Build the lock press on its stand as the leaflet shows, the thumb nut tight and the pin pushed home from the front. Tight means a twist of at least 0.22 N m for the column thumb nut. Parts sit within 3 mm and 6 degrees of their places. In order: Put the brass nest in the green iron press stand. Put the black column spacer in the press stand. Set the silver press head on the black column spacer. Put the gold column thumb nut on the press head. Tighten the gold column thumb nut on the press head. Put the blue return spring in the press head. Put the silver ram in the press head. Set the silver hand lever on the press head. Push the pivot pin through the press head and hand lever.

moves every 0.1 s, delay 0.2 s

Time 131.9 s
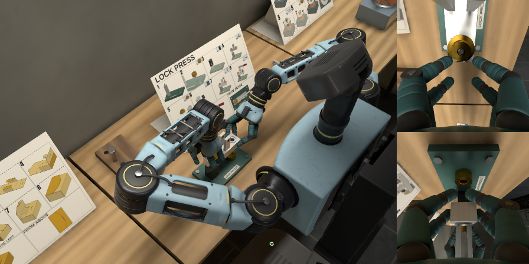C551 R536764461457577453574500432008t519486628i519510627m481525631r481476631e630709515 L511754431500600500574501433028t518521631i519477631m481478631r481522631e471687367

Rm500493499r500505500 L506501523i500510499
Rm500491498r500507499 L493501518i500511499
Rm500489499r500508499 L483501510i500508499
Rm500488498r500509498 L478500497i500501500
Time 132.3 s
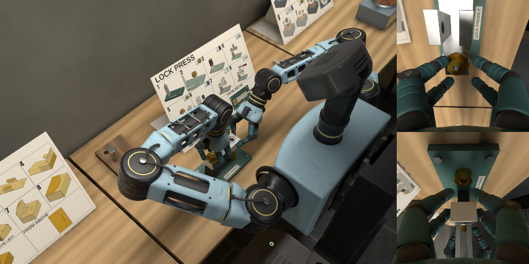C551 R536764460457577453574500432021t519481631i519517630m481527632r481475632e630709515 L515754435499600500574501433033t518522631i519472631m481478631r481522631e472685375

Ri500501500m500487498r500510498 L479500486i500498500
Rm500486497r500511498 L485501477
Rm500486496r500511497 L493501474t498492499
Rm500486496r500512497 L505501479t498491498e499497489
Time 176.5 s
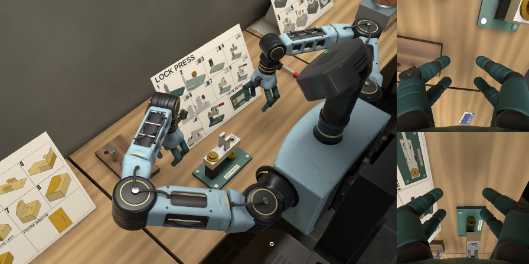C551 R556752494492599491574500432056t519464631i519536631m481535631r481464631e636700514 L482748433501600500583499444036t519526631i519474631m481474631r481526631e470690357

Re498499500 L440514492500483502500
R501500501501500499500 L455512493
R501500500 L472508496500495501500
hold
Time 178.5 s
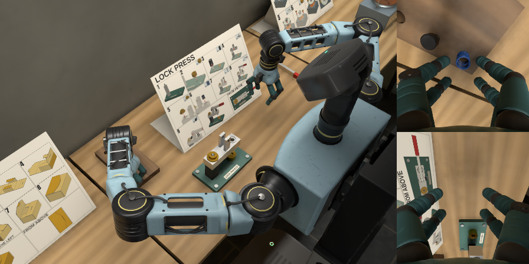C551 R561751501500600500574500432056t519464631i519536631m481535631r481464631e637698514 L448776428499600500597501475036t519526631i519474631m481474631r481526631e469700357

hold
L501499500
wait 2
Lt500495500i500506500m500505500r500495500
hold
Lt500495500
Lt500495500i500506500m500505500r500496500
Lt500495500i500506500m500504500r500496500
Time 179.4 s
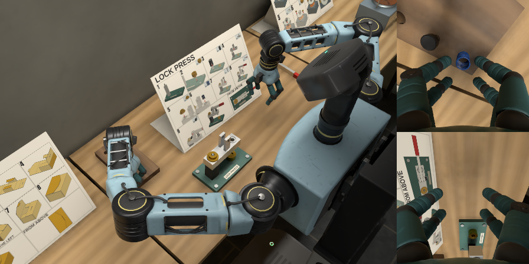C551 R561751501500600500574500432056t519464631i519536631m481535631r481464631e637698514 L448776428499600500597501475032t519524631i519476631m481475631r481524631e469700357

Lt500495500i500506500m500504500r500496500
Lt500495500i500506500m500504500r500496500
Lt500500499i500501499m500504500r500496500
Lt500500499m500504500r500496500
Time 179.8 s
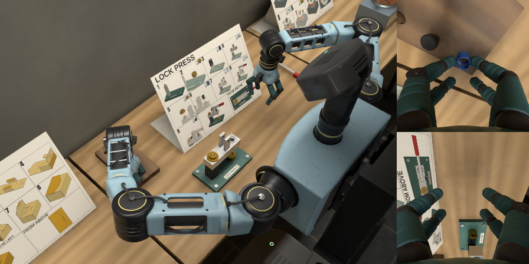C551 R561751501500600500574500432056t519464631i519536631m481535631r481464631e637698514 L448776428499600500597501475019t519518631i519483631m481481631r481519631e469700357

Li500500499m500504500r500496500
Lm500504500r500496500
Lt500501500m500504500r500496500
Lt500498500i500505499m500503499r500497499
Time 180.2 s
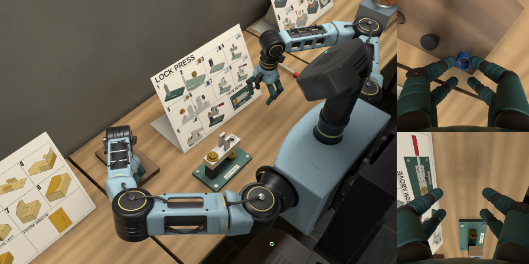C551 R561751501500600500574500432056t519464631i519536631m481535631r481464631e637698514 L448776428499600500597501475018t519518631i519483631m481486631r481514631e469700357

Lt500495498i500509497m500506497r500494497
hold
Lt500494498i500508497m500505498r500495498
hold
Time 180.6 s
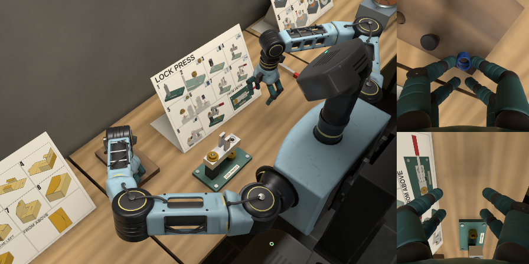C551 R561751501500600500574500432056t519464631i519536631m481535631r481464631e637698514 L448776428499600500597501475017t519517631i519484631m481490630r481510630e469700357

hold
L502489500
L506477501500501500500
L518464506500510500500
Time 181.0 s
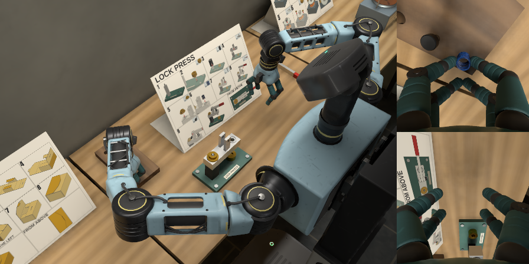C551 R561751501500600500574500432056t519464631i519536631m481535631r481464631e637698514 L448776428499600500597501475016t519516630i519485631m481493629r481507629e469700357

L532458511500520500500
L541462515499533500500
L543469515499541500500e501486510
L542476514499546499500
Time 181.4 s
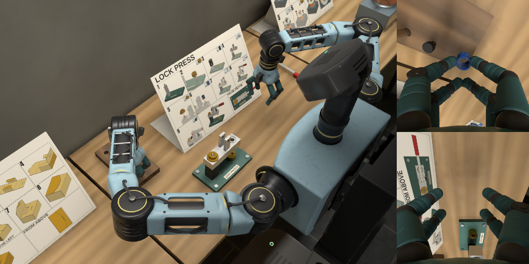C551 R561751501500600500574500432056t519464631i519536631m481535631r481464631e637698514 L454764430499600501593501462016t519516630i519485631m481493629r481507629e469697356

L541478514499547499500
L540479514499547499500
L539479515500547499500
L539479514500547499500e501491518
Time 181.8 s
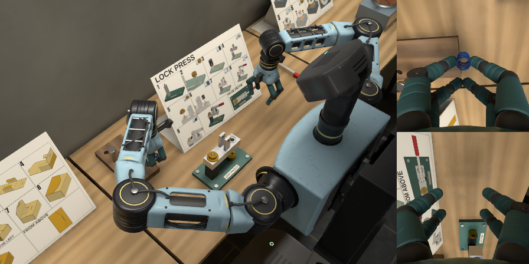C551 R561751502500600500574500432056t519464631i519536631m481535631r481464631e637699514 L466757435499600500567501425016t519516630i519485631m481493629r481507629e469693358

L539478514500547499500e502489519
L540478514499547500500
L539478513500547500500
L540478513500547499500
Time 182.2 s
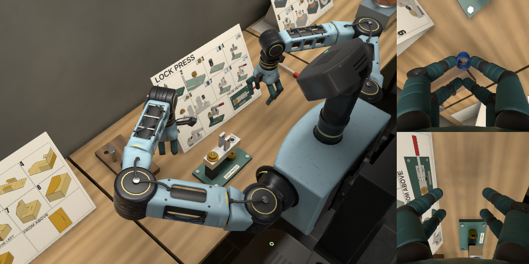C551 R561751502500600500574500432056t519464631i519536631m481535631r481464631e637698514 L481749441499600500510501400016t519516630i519485631m481493629r481507629e470690364

L539479513500547499500
L539479514499547499500e507491526
L539479514500547500500e508490527
L539479514500546499500e509490528
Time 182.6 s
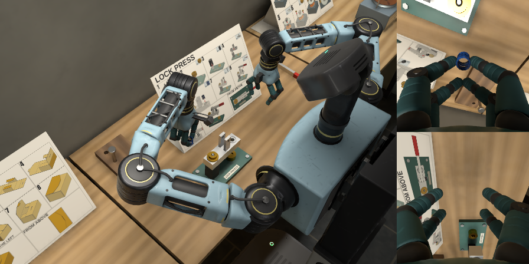C551 R561751502500600500574500432056t519464631i519536631m481535631r481464631e637698514 L495741446500600500456500410016t519516630i519485631m481493629r481507629e471687372

L540480514500546499500e510492529
L540482514500547499500e512494530
L541485514500547500500
L542489514500546500500
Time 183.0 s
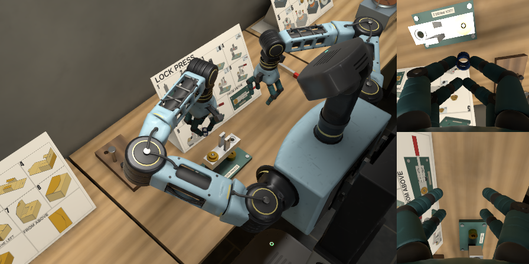C551 R561751502500600500574500432056t519464631i519536631m481535631r481464631e637698514 L508734451500600500415500447016t519516630i519485631m481493629r481507629e474684381

L541494513500543500500
L537501512500536499500
L532508510500527499500
L525515508500518499500
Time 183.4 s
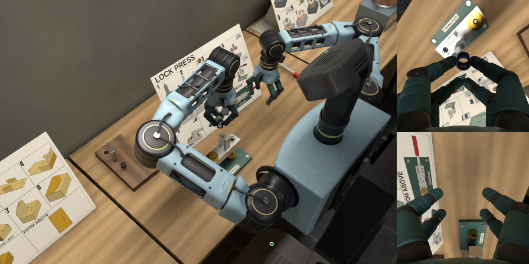C551 R561751502500600500574500432056t519464631i519536631m481535631r481464631e637698514 L522731456500600499400500498016t519516630i519485631m481493629r481507629e479683392

L520520506501512500500e508506515
L515523504501507500500
L511525503501504500500
L508526501
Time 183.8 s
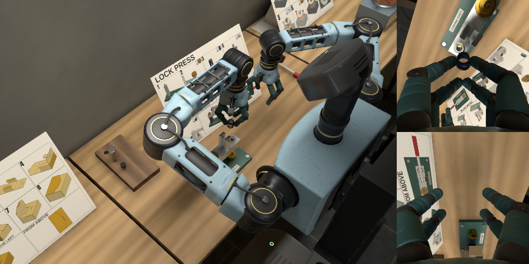C551 R561751502500600500574500432056t519464631i519536631m481535631r481464631e636698514 L531736459500600499402500520016t519516630i519485631m481493629r481507629e483685400

L505527501
L504525500
L502523499
L501515498
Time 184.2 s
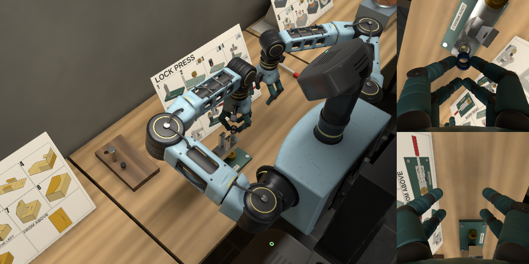C551 R561751502500600500574500432056t519464631i519536631m481535631r481464631e637698514 L534745461500600499403500522016t519516630i519485631m481493629r481507629e484688402

hold
hold
hold
hold
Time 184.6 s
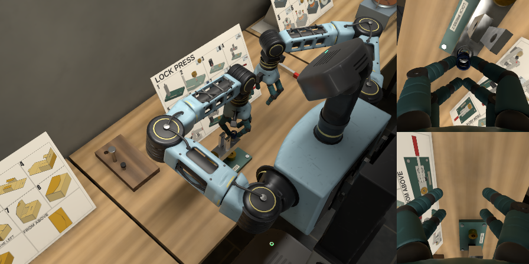C551 R561751502500600500574500432056t519464631i519536631m481535631r481464631e637698514 L534750460500600499403500522016t519516630i519485631m481493629r481507629e484691403

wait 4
L499500498
L498502497
L497504497
L498506498
L499506498
L500507499
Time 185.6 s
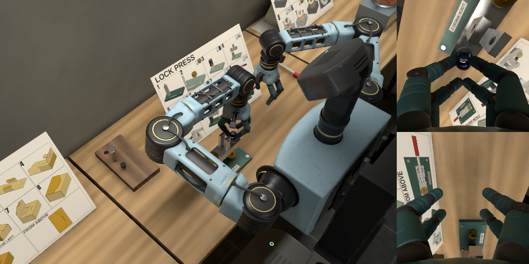C551 R561751502500600500574500432056t519464631i519536631m481535631r481464631e637698514 L534751460500600499403500522016t519516630i519485631m481493629r481507629e483692402

L500505498
hold
L500501498
hold
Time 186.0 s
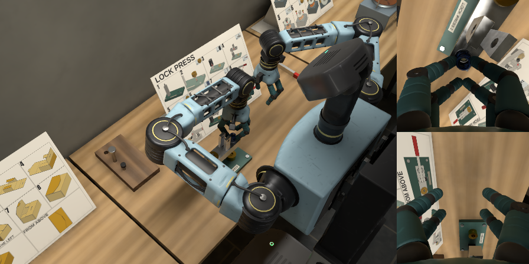C551 R561751502500600500574500432056t519464631i519536631m481535631r481464631e637698514 L533753460500600499403500522015t519516630i519485631m481493629r481507629e483693402

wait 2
Lt500496499i500506498
Lt500499500i500502500m500501500r500499500
Lt500501500i500499500m500499500r500501500
Lt500503500i500497500m500497500r500503500
Lt500505500i500495500m500494500r500506500
Lt500514500i500486500m500482502r500518502
Lt500510500i500488500m500482502r500518502
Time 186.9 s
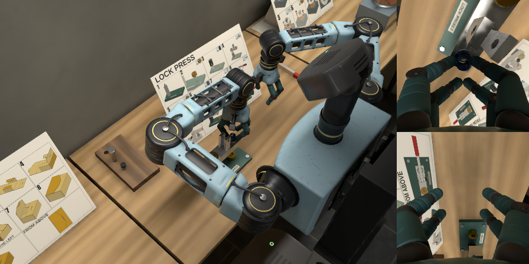C551 R561751502500600500574500432056t519464631i519536631m481535631r481464631e637698514 L533754460500600499403500522020t519519631i519483631m481491629r481509629e483693402

Lt500506500i500492500m500485502r500515502
Li500497500
Lm500496500r500504500
hold
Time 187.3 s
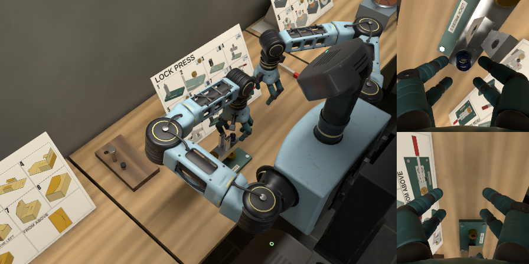C551 R561751502500600500574500432056t519464631i519536631m481535631r481464631e637698514 L533754460500600499403500522041t519529631i519472631m481474631r481526631e483693402

L500499499m500498500
L500497499m500499500r500501500
L499490499e501493499
L498479499e500488497
L492462498e499482493
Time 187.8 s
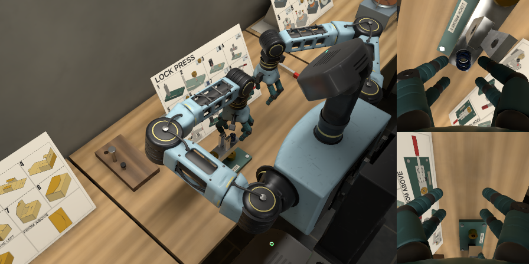C551 R561751502500600500574500432056t519464631i519536631m481535631r481464631e637698514 L533753460500600499403500522041t519529631i519471631m481471631r481528631e483693402

L482449497e496479488
L463451497500499500500e490483479
L445463497500498500500e486490473
L430485497499497500500e482501470
